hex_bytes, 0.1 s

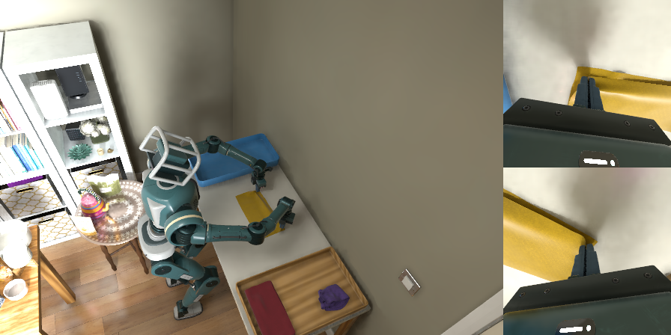R 244 1656 1094, 0 100 0, 94 0 -35, 2. L 110 1655 1352, -1 100 0, 41 0 -91, 2. Base. Camera 2451, 3 73 68, 100 -4 0

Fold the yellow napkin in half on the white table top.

80681383A7F17EA7EBFFF8077FF82B800800800FFF800800800
